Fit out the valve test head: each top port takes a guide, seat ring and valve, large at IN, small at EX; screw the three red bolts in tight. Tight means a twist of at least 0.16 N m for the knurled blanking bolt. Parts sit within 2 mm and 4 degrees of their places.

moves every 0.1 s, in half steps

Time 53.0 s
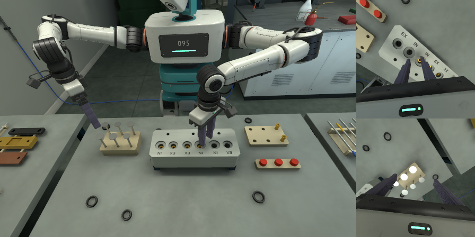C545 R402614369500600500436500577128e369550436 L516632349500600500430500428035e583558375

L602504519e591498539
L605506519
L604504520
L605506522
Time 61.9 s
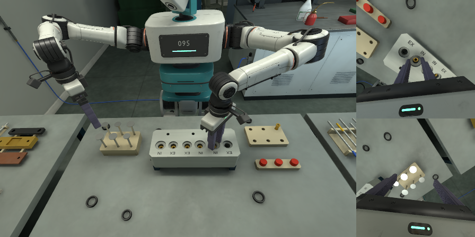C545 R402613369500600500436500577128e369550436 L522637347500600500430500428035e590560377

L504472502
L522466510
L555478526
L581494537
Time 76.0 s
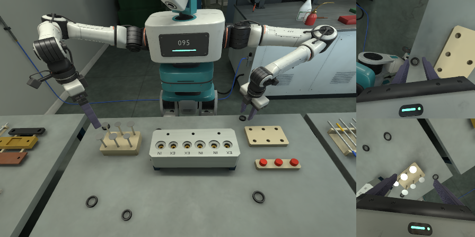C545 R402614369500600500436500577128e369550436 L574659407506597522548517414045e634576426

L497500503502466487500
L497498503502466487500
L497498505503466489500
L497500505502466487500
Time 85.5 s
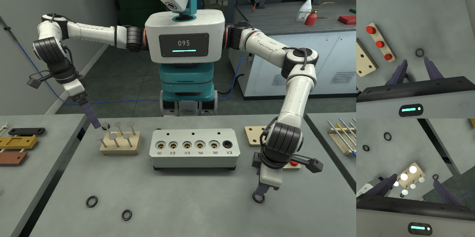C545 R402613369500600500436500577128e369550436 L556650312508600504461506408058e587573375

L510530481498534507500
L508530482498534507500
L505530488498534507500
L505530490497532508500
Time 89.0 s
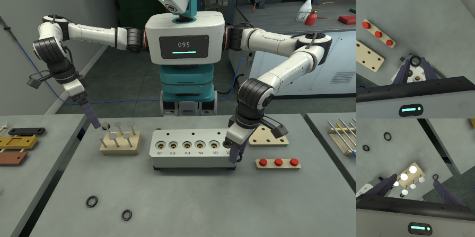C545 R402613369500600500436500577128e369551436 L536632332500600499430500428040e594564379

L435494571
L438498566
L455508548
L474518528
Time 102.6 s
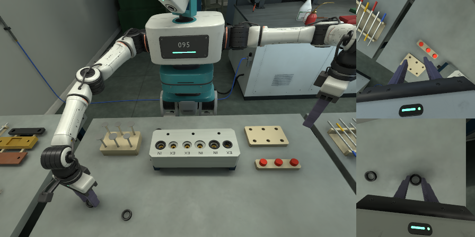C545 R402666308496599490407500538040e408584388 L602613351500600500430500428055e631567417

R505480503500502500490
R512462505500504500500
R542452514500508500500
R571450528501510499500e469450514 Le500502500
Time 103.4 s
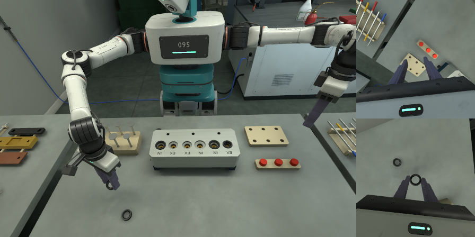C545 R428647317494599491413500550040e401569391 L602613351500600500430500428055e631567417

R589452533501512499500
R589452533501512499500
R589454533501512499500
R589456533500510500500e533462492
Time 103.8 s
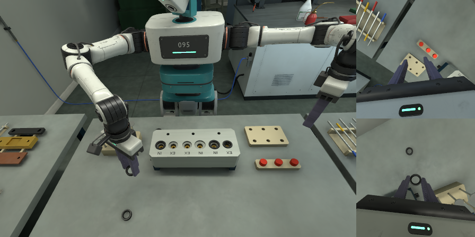C545 R447637325494599491418500558040e405562390 L602613351500600500430500428055e631567417

R592464534500510500500e539468489
R596472535501512499500e545476487
R596484535501512499500e552484483
R597492537500512500500
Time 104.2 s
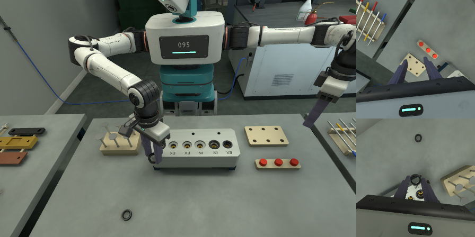C545 R468632333493599492424500565040e415556387 L602613351500600500430500428055e631567417

R600496537500512500500
R600498537500510500500
R599498535500510497500
R597496537500512497500
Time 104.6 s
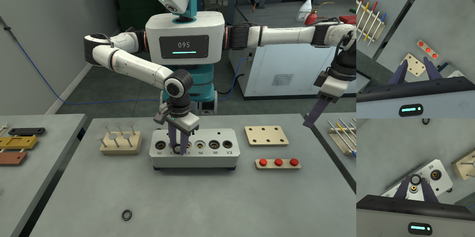C545 R490631341493599493430500571040e429555384 L602613351500600500430500428055e631567417

R596496535500512500500
R592500534500510500500
R568510525499508499500
R540518515499506499500
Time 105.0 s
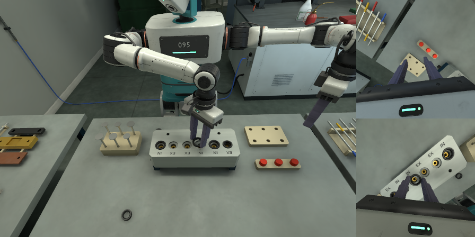C545 R507632347492599493435500576040e444556384 L602613351500600500430500428055e631567417

R517514507
R505506503
hold
hold
R499504499
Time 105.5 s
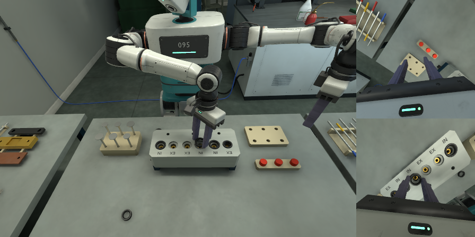C545 R508634348492599493436500577040e446557383 L602613351500600500430500428055e631567417

R499508499
R499510499
R499510499
R500510500
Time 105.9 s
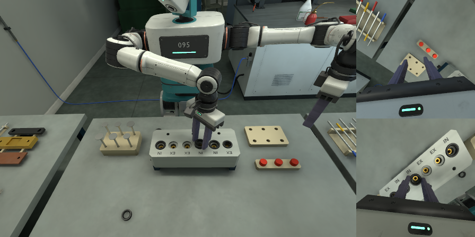C545 R508636348492599493436500577040e445558383 L602613351500600500430500428055e631567417

R500508500
hold
hold
R500500500
hold
R500500500500500500512
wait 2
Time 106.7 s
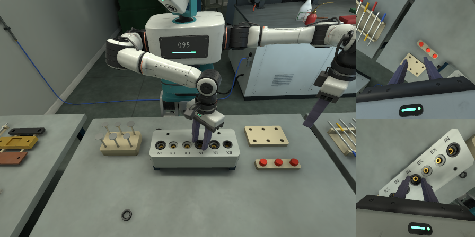C545 R508637348492599493436500577040e445558383 L602613351500600500430500428055e631567417

hold
hold
hold
R500498500
R499482501
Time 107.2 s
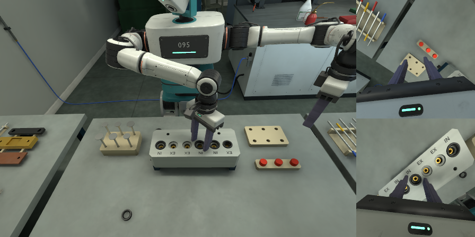C545 R508637348492599493436500577052e445558383 L602613351500600500430500428055e631567417

R493466507501500499500
R470470529
R446484551503500497500e427470509
R433496563
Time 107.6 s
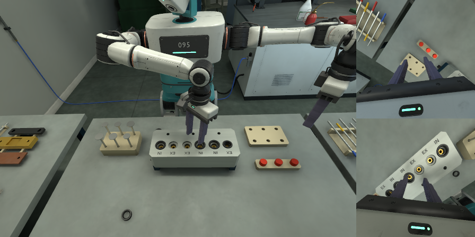C545 R501631353493600494436500577052e436553384 L602613351500600500430500428055e631567417

R428504567503502497500
R427508568
R427508568504500499500
R427508568506500498500
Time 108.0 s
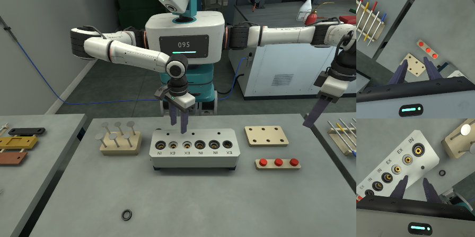C545 R486632368495600495436501577052e417550389 L602613351500600500430500428055e631567417

R427510568506500498500
R428522567504500499500
R433534563504500499500e431512534
R443554553504500499500e442522528
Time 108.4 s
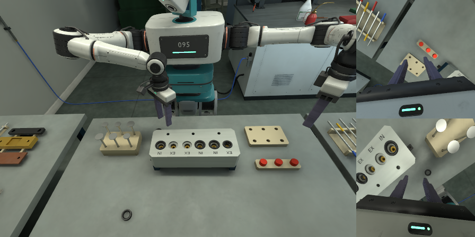C545 R470637382498600497436501577052e400552396 L602613351500600500430500428055e631567417

R454570544503500497500e456532520
R461580537504500499500
R467580532504500499500
R477566523
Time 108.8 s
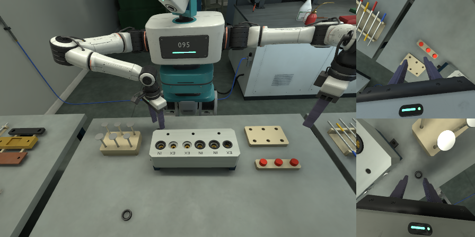C545 R461653391499600499436500577052e391561399 L602613351500600500430500428055e631567417

R489548512501500499500
R496524504
hold
R500500500
hold
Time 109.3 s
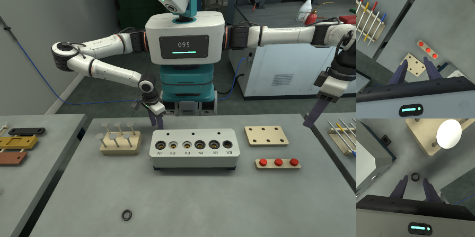C545 R460660392500600500436500577052e390565399 L602613351500600500430500428055e631567417

R500502500
R499512499
R499524499
R500528500
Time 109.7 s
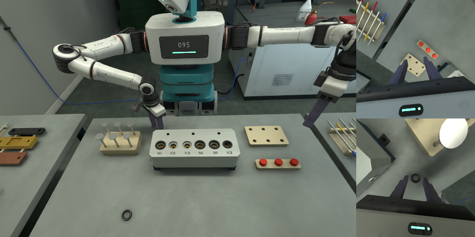C545 R459663392500600500436500577052e391566399 L602613351500600500430500428055e631567417

R500524500
R500514500
hold
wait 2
R500500500500500500460
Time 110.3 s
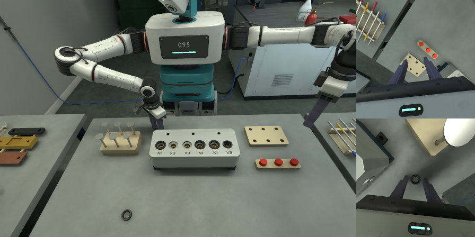C545 R460666392500600500436500577052e391568398 L602613351500600500430500428055e631567417

R500500500500500500460
R500500500500500500460
hold
hold
R500500500500500500465
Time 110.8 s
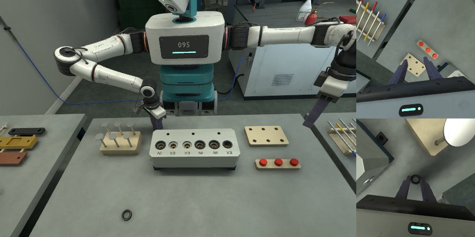C545 R460666392500600500436500577034e391568398 L602613351500600500430500428055e631567417

hold
hold
R501490499
R503470495
R509444486
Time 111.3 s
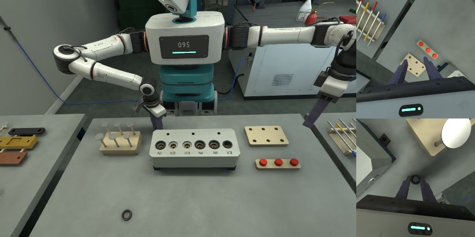C545 R460661391500600500436500577034e391567398 L602613351500600500430500428055e631567417

R517422477e508450503
R524408470
R527404468
R532412461
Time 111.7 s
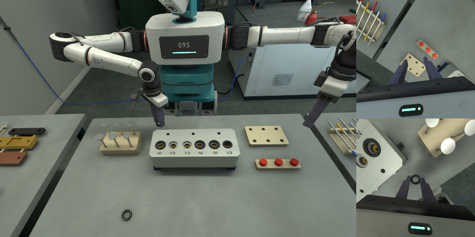C545 R465641385500600500436500577034e394556399 L602613351500600500430500428055e631567417

R541426450
R552450438
R560476426e564488464
R565492420
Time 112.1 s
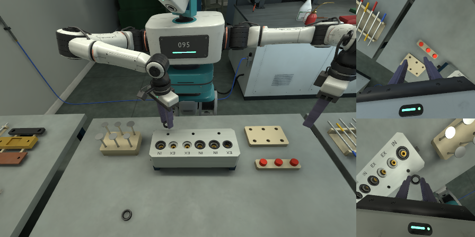C545 R477632370499600501436499577034e405551393 L602613351500600500430500428055e631567417

R566496417
R566496417
R566496417
R555504432
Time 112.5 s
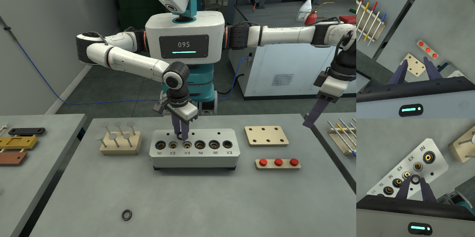C545 R492631353500600502436499577034e423554386 L602613351500600500430500428055e631567417

R537516454
R519520473
hold
hold
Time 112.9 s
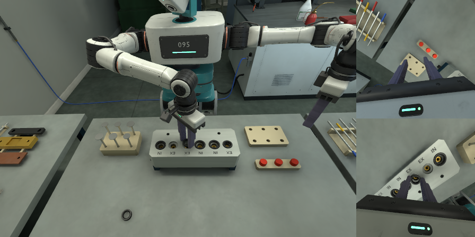C545 R496634348500600500436500577034e430557384 L602613351500600500430500428055e631567417

hold
hold
R500506500
R499510499
R500510500
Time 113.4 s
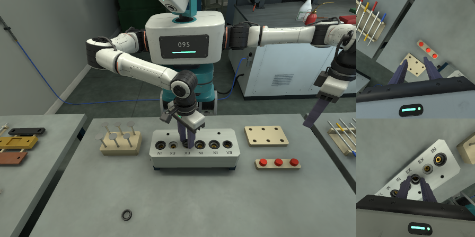C545 R495635348500600500436500577034e430558383 L602613351500600500430500428055e631567417

R500510500
R500510500
R500508500
hold
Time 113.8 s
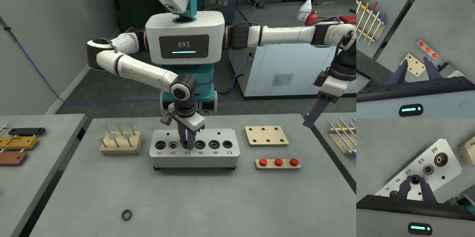C545 R495637348500600500436500577034e430559383 L602613351500600500430500428055e631567417

R500502500
hold
hold
R500500500500500500518
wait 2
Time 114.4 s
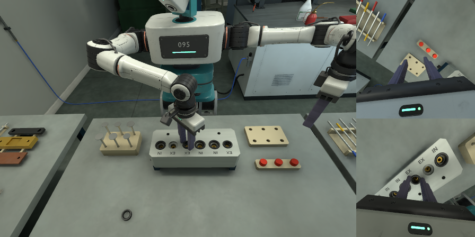C545 R495637348500600500436500577040e430559383 L602613351500600500430500428055e631567417

hold
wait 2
R499498499
R496484496499496501500
R489470488496492501500
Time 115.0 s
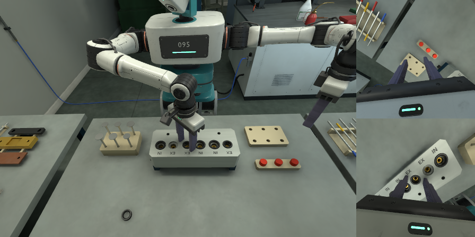C545 R495636348499600500435500576052e430558383 L602613351500600500430500428055e631567417

R464476465494484502500
R435492442493476504500
R423500429491474505500
R422502428491472505500
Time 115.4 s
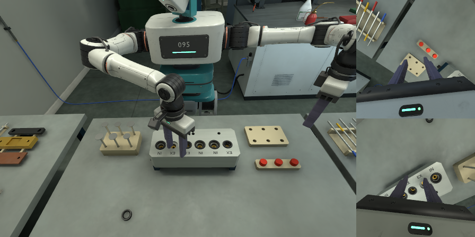C545 R483633337498600494424502565052e424558384 L602613351500600500430500428055e631567417

R422504428490472504500
R423508429488472505500e473506506
R426522429488472505500
R429536432490472506500
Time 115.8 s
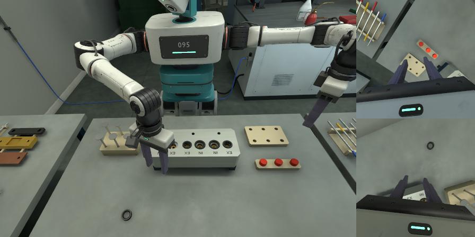C545 R467635321497599486412504547052e418560385 L602613351500600500430500428055e631567417

R431546435490472506500
R434550435488472505500
R434550438488472505500
R434550438488472505500
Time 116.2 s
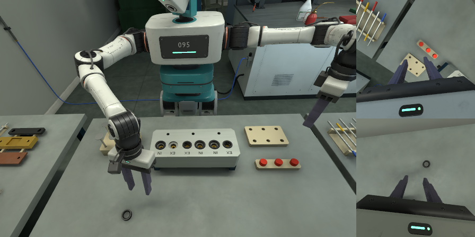C545 R454644309497598479404503529052e415569385 L602613351500600500430500428055e631567417

R436550437488472505500
R441548440488474505500
R459544457490478504500
R479538476493484504500
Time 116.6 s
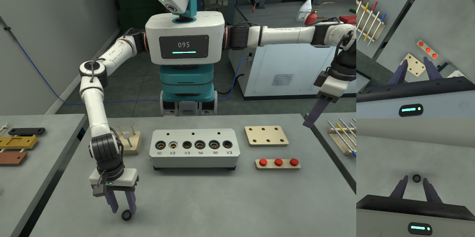C545 R440655296498596471400501509052e416578384 L602613351500600500430500428055e631567417

R494522490
hold
hold
R500500500
